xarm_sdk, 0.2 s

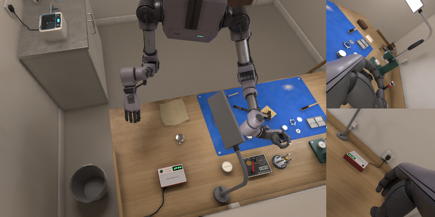R 484 -225 171, 26 0 -97, 91 34 24, 30, tips 15 24 124, 22 69 125, 5 69 125, -13 70 122, -33 71 109. L 524 578 124, 71 69 -12, 70 -68 21, 0, tips 15 -38 108, 21 -52 109, 5 -45 63, -12 -43 55, -28 -40 51. Base. Camera 965 -44 1178, -48 -4 -88, -13 99 2
right.set_servo_cartesian([484.2, -224.8, 171.3, 165.9, 5.1, 109.5])
right.set_gripper_position(267)
right.move_thumb(15.2, 24.1, 124.4)
right.move_index(22.5, 69.3, 125.4)
right.move_middle(5.0, 69.2, 125.3)
right.move_ring(-12.8, 69.8, 121.8)
right.move_little(-33.0, 70.5, 109.3)
left.set_servo_cartesian([524.0, 578.1, 124.3, 119.9, -75.9, 105.0])
left.set_gripper_position(0)
left.move_thumb(15.3, -37.8, 108.5)
left.move_index(21.3, -51.8, 109.3)
left.move_middle(5.0, -44.5, 62.9)
left.move_ring(-11.8, -43.3, 55.3)
left.move_little(-27.7, -40.2, 50.8)
base.move(0.0, 0.0, 0.0)

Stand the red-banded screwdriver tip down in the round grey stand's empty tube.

right.set_servo_cartesian([484.3, -225.0, 171.4, 165.9, 5.0, 109.5])
right.set_gripper_position(268)
right.move_thumb(15.3, 23.6, 124.4)
right.move_index(22.5, 68.7, 125.7)
right.move_middle(5.0, 69.1, 125.3)
right.move_ring(-13.3, 70.0, 121.8)
right.move_little(-33.1, 70.8, 109.3)
left.set_servo_cartesian([546.1, 576.5, 119.3, 134.7, -74.2, 90.7])
left.set_gripper_position(3)
left.move_thumb(16.5, -44.6, 104.7)
left.move_index(21.3, -45.9, 105.5)
left.move_middle(5.0, -44.6, 62.8)
left.move_ring(-11.7, -43.3, 55.2)
left.move_little(-27.6, -40.3, 50.8)
base.move(0.1, -0.2, 0.0)
